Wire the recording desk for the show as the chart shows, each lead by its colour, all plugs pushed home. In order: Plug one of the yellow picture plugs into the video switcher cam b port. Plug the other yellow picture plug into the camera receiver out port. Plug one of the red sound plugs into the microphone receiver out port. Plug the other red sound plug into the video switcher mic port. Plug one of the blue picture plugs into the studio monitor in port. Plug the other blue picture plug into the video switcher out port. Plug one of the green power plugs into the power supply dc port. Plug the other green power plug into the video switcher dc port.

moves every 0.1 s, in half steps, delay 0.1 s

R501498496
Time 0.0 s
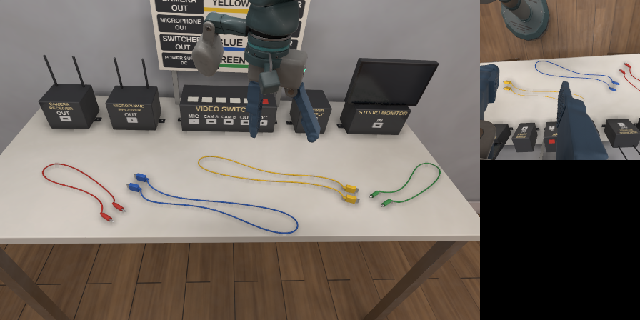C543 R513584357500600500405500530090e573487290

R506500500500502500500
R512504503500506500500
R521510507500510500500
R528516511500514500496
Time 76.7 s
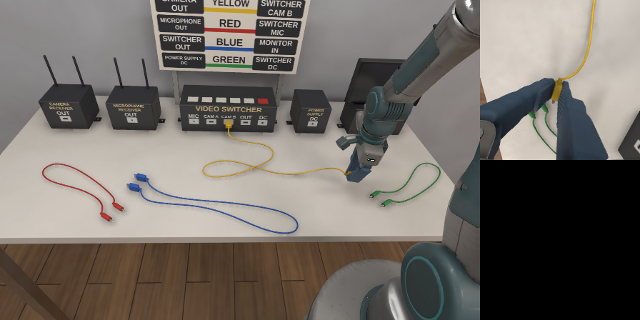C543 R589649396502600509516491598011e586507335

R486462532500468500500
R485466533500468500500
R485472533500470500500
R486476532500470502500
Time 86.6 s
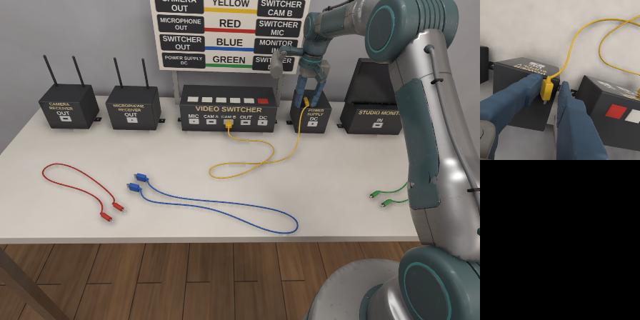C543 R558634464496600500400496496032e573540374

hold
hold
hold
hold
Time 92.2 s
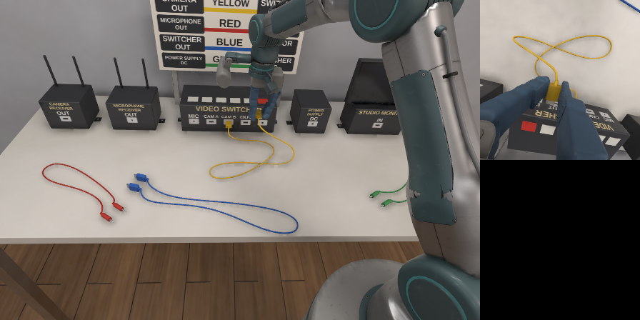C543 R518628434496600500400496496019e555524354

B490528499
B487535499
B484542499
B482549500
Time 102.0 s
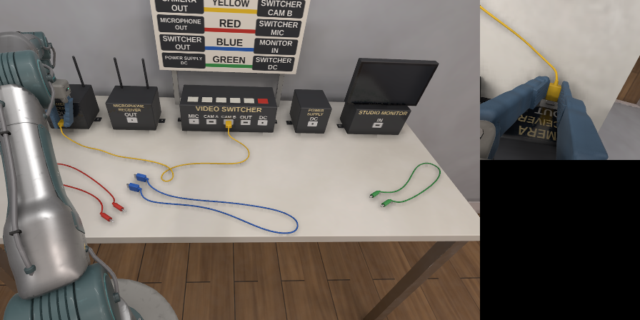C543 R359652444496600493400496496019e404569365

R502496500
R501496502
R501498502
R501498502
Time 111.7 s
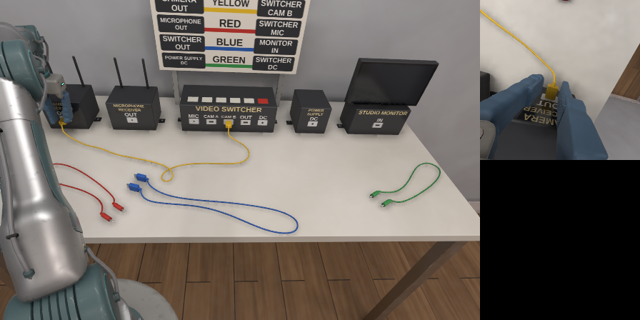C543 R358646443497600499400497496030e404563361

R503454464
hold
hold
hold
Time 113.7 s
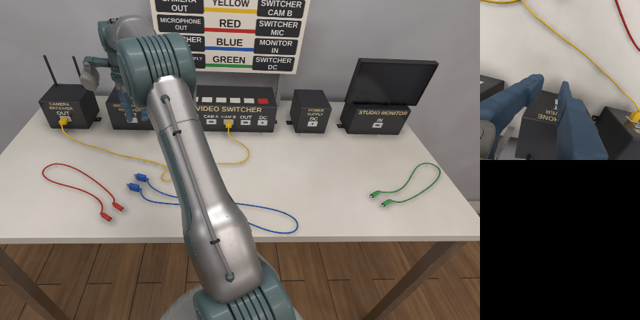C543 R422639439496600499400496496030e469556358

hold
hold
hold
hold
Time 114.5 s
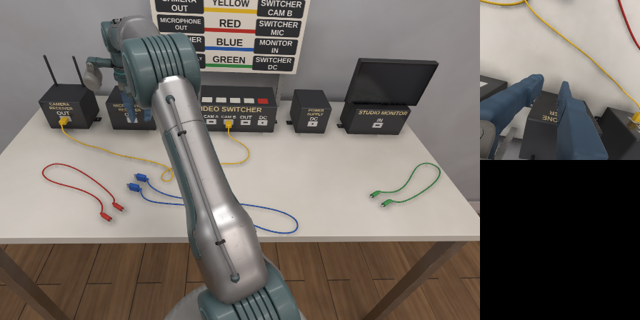C543 R424639439497600499400497495030e472556358

R499496463500488500500
R499498452500484500503
R498498440501480502500
R497498427500476502504
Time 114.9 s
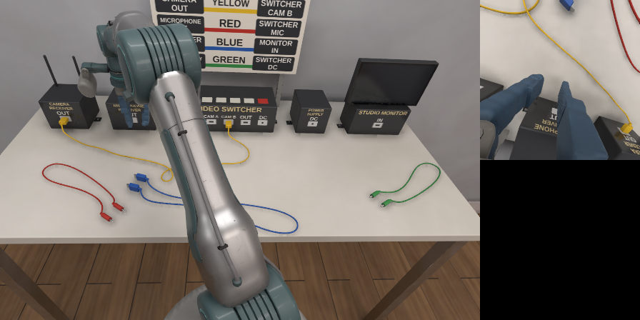C543 R424639431497600499401497485030e473551353

R497498419500474500500
R498498417500472500500
R499496413500470502500
R501494414498470501500
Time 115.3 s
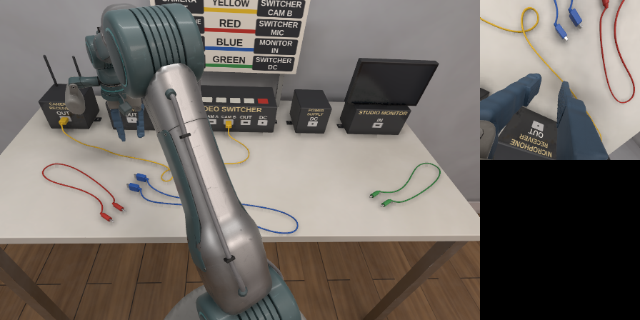C543 R423639417496600499405496469034e475541343

R499496413498470500500
R499500413498470500504
R499500413498470501500
R499500413498470501505
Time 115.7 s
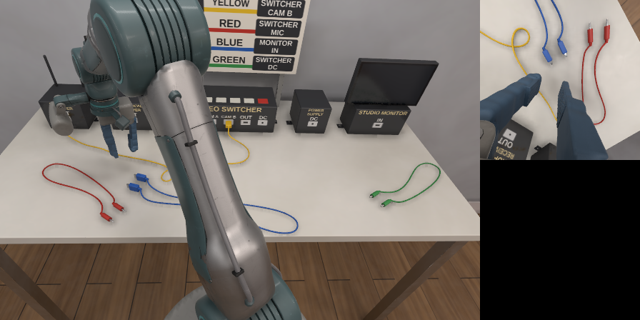C543 R423640396496600497416495446034e478534332

R497500415500470502500
R495502414500470502500
R496508417498472500500
R496516419498472500500
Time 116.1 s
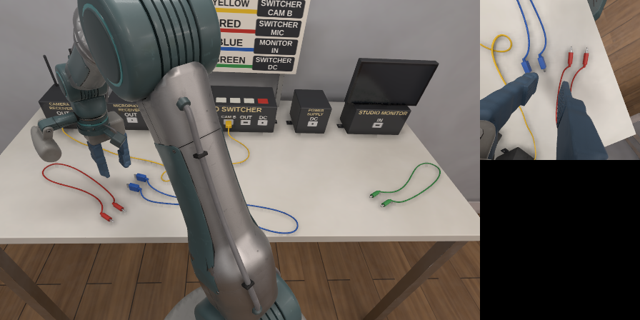C543 R422640379496600497430494429039e480529322

R497524423498472501500
R497528429498474501503
R498526442498478501500
R498524452498482500500
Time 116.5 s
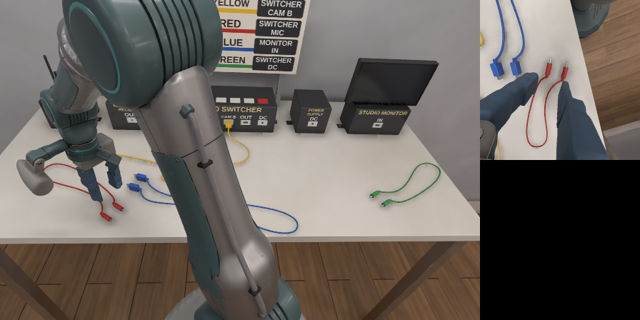C543 R421646363496600495446494416040e481527316

R497518464500486500500
R499514473500490500500
R500504484
hold
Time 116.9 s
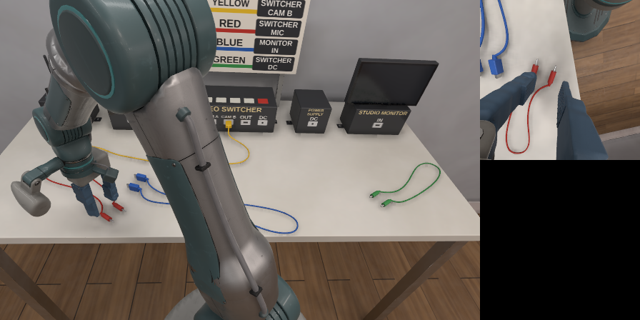C543 R420650357497600494454494412042e480527314

hold
hold
R502500499498500501497
R502504499495500503493
R504506499495502503500
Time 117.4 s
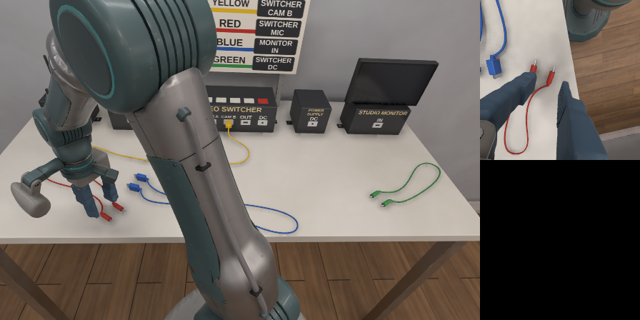C543 R420650356497600494454493412042e480526314

R504506499495502503494
R502506499493502504500
R502506499490502506494
R504508499488502507500
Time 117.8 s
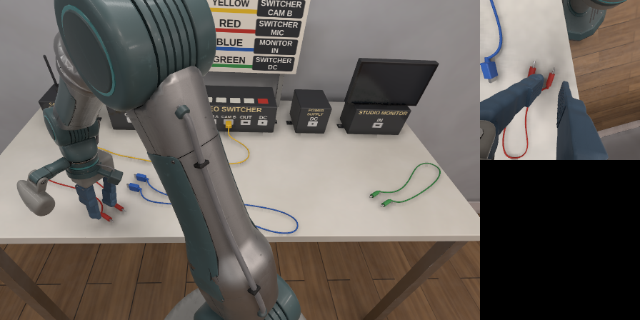C543 R420652356494599489453488413030e479527316

R505508497486502507495
R505510497486502507500
R503512497488502507500
R502514499
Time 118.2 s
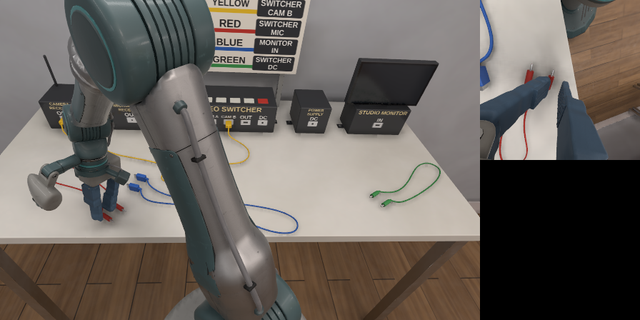C543 R421654356489597479452477415019e479529320

R502514499
R501514496
R501510496
R500506498
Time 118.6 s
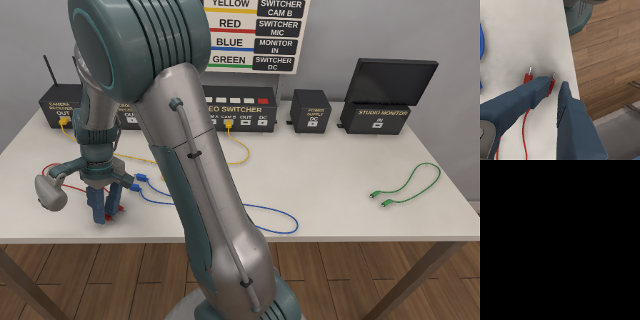C543 R421657356487596477452473416019e478530322

R502504500
hold
hold
hold
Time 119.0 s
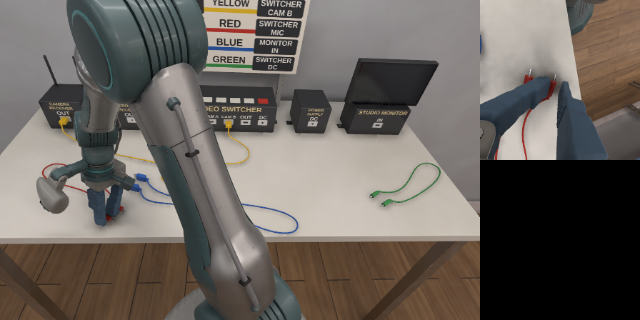C543 R421659357487596477452473416019e477530323

R500498498
hold
R500500498
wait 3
R502500499
hold
hold
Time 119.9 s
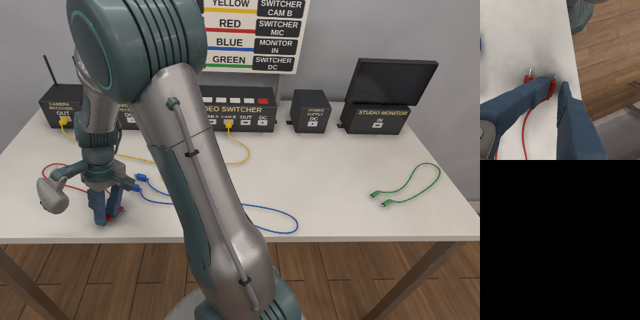C543 R421660357487596477452473416019e477531323

R500498498
hold
R500500498
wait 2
R500500498
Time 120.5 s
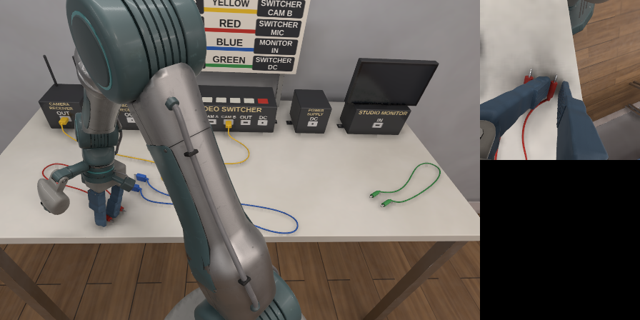C543 R421660357487596477452473416019e477531324

hold
hold
R501500496
hold
R500498498
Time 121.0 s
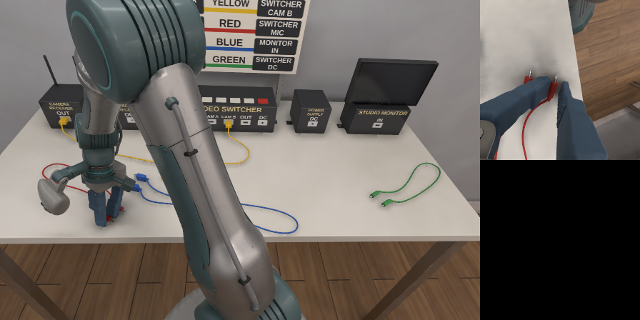C543 R421661357487596477452474416019e476531324

hold
hold
R503498497
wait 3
R501496496
R501496494500496500500
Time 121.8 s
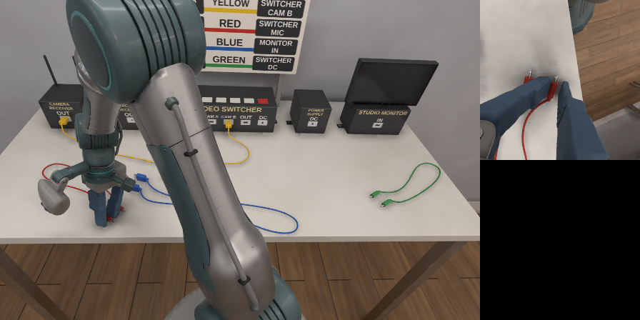C543 R421661357487596477452474416019e477531324

R502496492500492500500
R503498488500488500500
R501498486500486500500
R502498484500482502500
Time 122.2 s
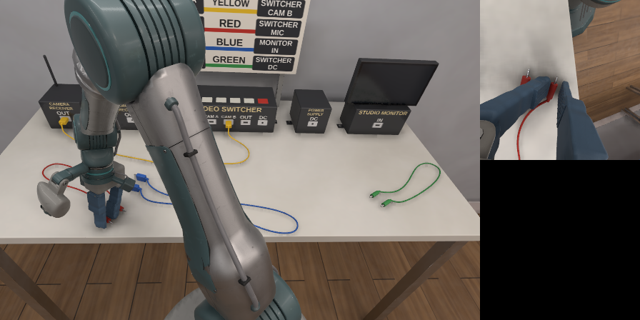C543 R422661355489596476458473413019e476531323

R502498484500480502500
R504496483500478500500
R504496483500476498500
R504498483500476500500
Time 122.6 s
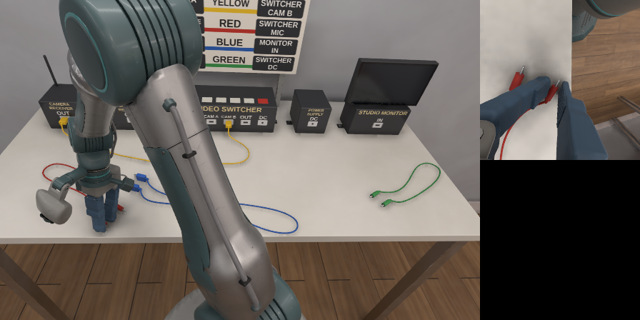C543 R422660352492596474472473408019e476531322

R505498481500476500500
R507498481500476500500
R506498483500476500500
R506498485500478500500
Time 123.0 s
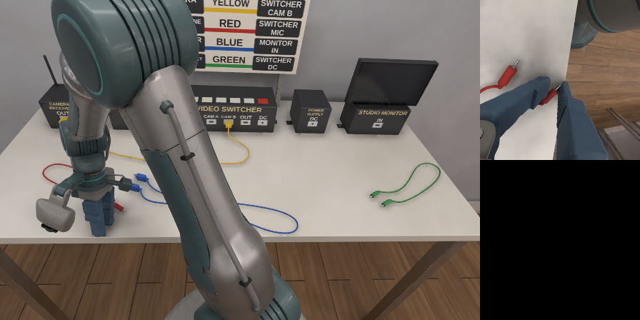C543 R423661349497596474489473404019e475531321

R506498485500480500500
R506496485500484500500
R505496487500488500500
R502498490
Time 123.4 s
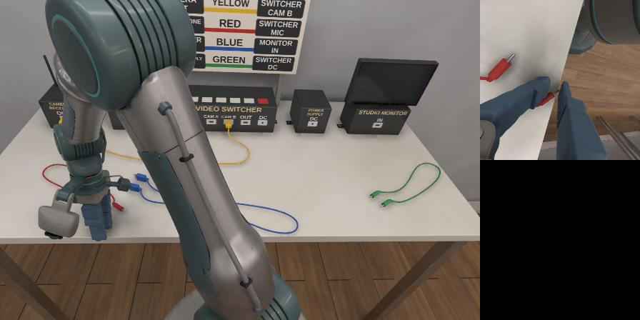C543 R424661346500596473501473404019e474530320

R502500492
R501500496506500500500
R500500498514500501500
R499502498520500503500
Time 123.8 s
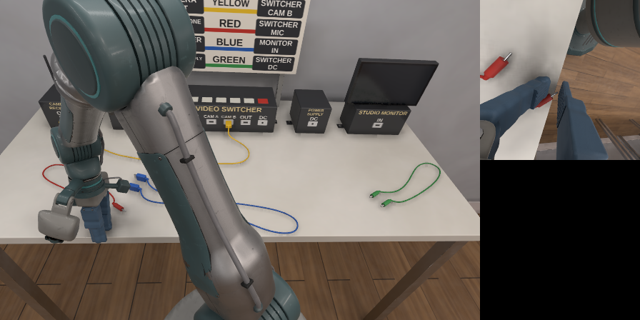C543 R424661345501597476504476403019e474530319

R500502498522500501500
R500502500522500501500
R502502500520500501500
R502502499516500500500
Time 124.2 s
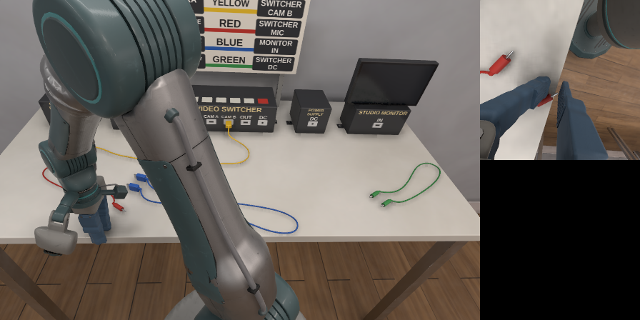C543 R424662345500600491504491400019e476528314

R500500498515500499500
R500498498508500500500
hold
hold
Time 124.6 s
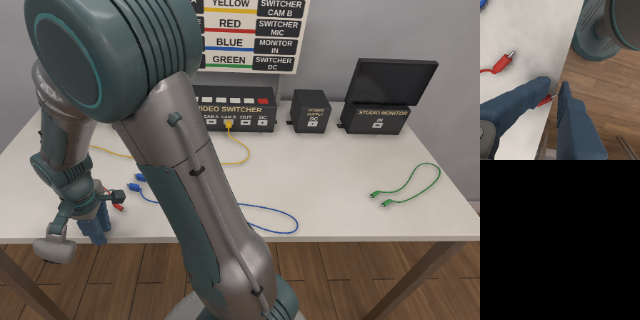C543 R424662345500600500504500400019e477527311

hold
R502496499
R502492499
R500486498
R500482498
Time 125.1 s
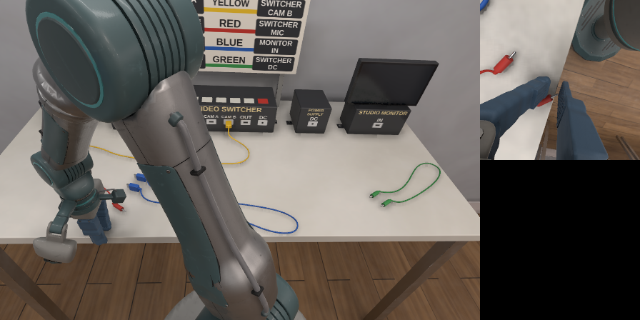C543 R424662345500600499504499400019e477527311

R501480496
R503478497500504500500
R500480498496512499500
R496484499494520500500
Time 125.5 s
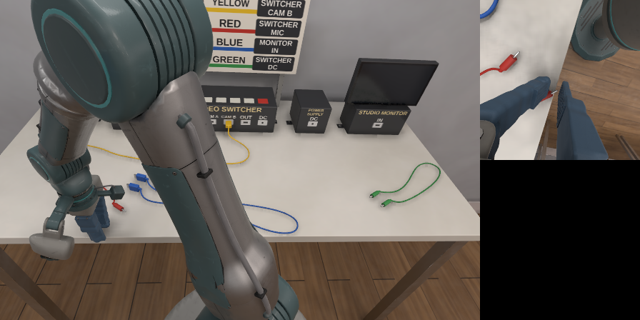C543 R424659345500600499504499400019e480525309

R494488500492524500500
R491492502491526502500
R491496502491526502500
R492496500491526502500
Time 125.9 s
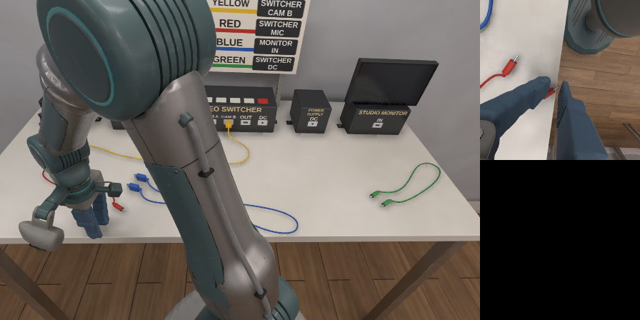C543 R423656345499600494486494401019e480526310

R492496500493526502500
R492496500493524502500
R492498500493524502500
R492496500491526502500
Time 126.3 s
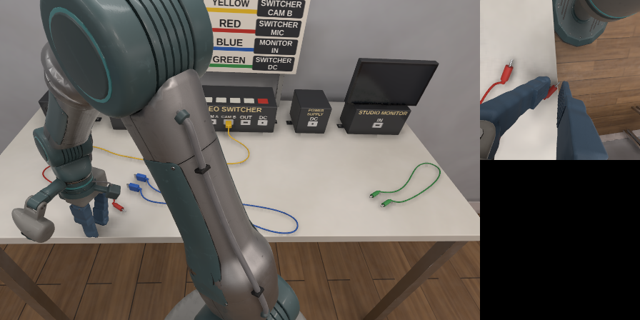C543 R421655346496599489468488406019e479526312

R492496500493526504500
R491496502493526504500
R491496502493524504500
R489496501493524504500
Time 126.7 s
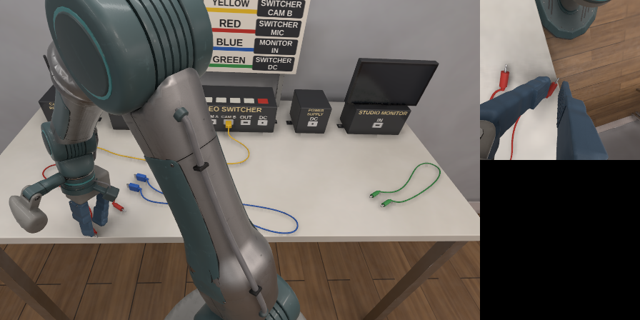C543 R419655346492598485453483413019e479527314

R489496501494526507500
R489498503495524505500
R491506502497516503500
R491514502
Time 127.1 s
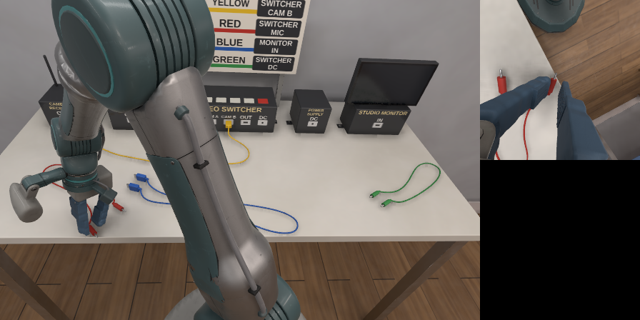C543 R416655347484597481437476426019e479527315

R496516499
R499514498
R501510496
R500506498
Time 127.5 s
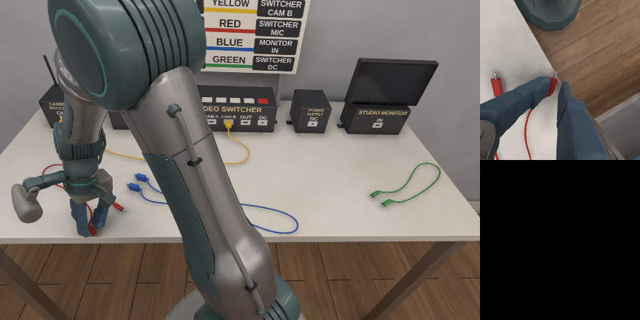C543 R415659348483597481435475428019e477528317

hold
hold
hold
R502498499500500500497
R504498501498500501500
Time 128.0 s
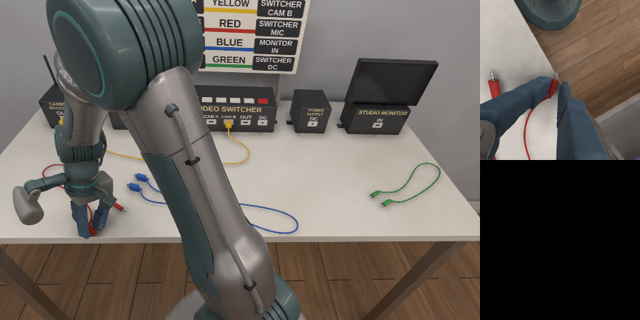C543 R415660348483597481435475428019e476529317

R503498503498500501494
R503496503
R504498501
hold
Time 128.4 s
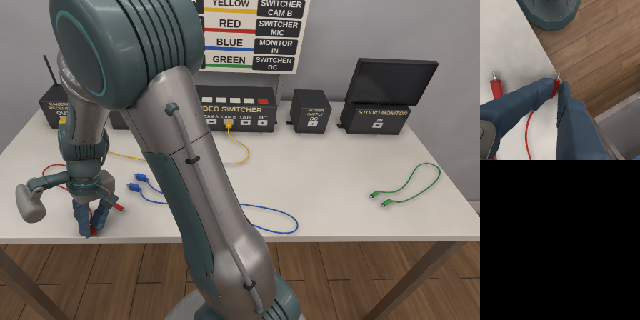C543 R415660349483596480436474428012e477529318

hold
R500500498
R500500500
hold
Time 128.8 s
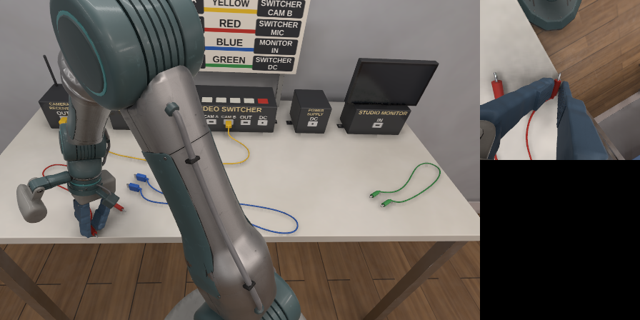C543 R416660349483597480436474428012e476529318

hold
R503500497
hold
R500500498
hold
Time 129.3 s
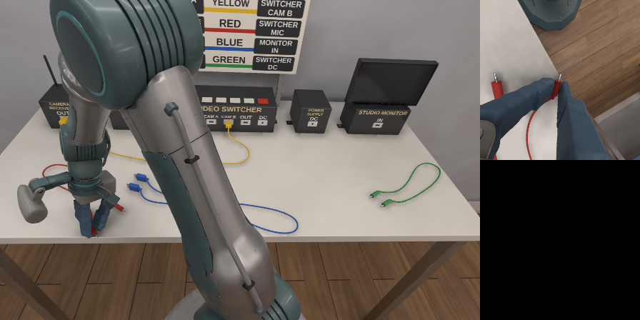C543 R416660349483597480436474428012e476529319

R499500498
hold
hold
R502498499
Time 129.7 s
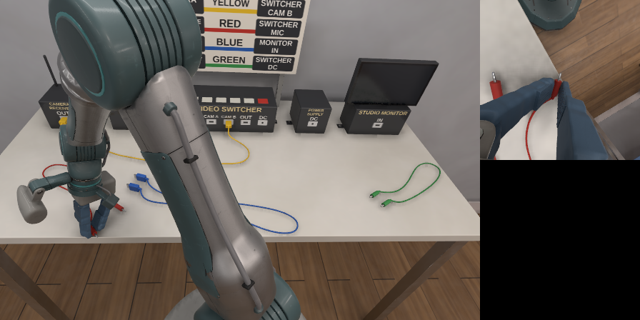C543 R415661349483597480436474428012e476529319

hold
R502500499
hold
R500498498
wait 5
R502498499497500503500
R502496499492500508497
R502496499489500510500
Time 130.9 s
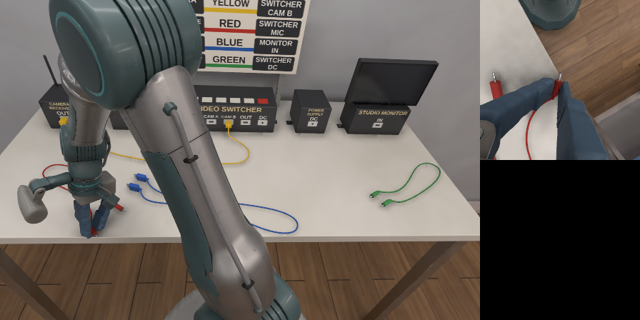C543 R415661349482596480436473428012e476529319

R500498498489500510500
R500498498489500510500
R500496498489500510500
R501498496492500508500
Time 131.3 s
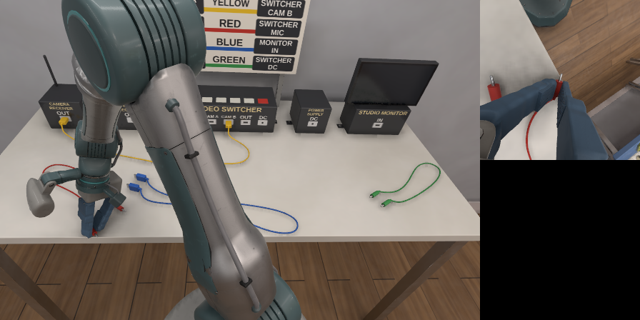C543 R415661349475593472438463431009e477530322

R501498496492500508500
R502498499492500506500
R502498499492500506500
hold
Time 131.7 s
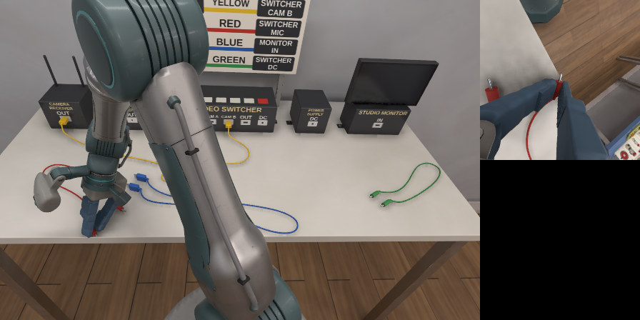C543 R415661349470589467440455433009e477531325

hold
hold
R500498498500500500497
hold
hold
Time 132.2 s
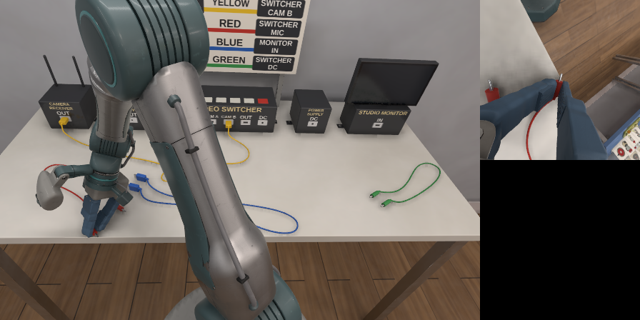C543 R416660349468588464441452434009e477531326

hold
hold
hold
hold
hold
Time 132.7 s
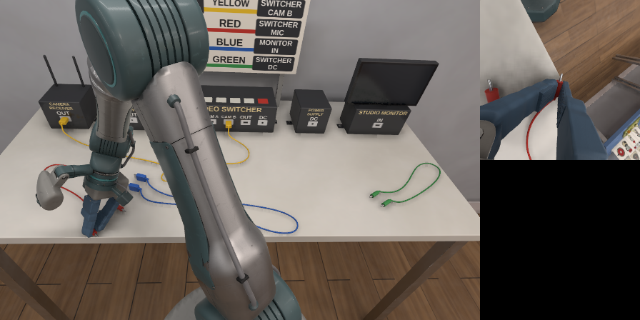C543 R415661349468588464442452434007e477532326

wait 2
R502494499502498500500
R502488500502496499500
R501482504503494497500
R502478507505492497500
R501476513505488497500
